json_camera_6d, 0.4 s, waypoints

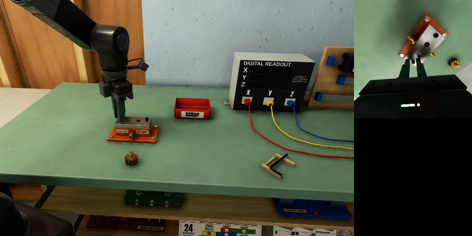R -177 -8 714, -3 86 51, 61 42 -67, 17. Camera 415, 2 -87 -49
{"arm": {"position": [-0.177, -0.008, 0.714], "rotation": [0.789, -0.288, 0.542, 0.613, 0.417, -0.671], "gripper": 0.017}}

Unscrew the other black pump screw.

{"arm": {"position": [-0.177, -0.007, 0.714], "rotation": [0.789, -0.286, 0.544, 0.613, 0.416, -0.671], "gripper": 0.011}}
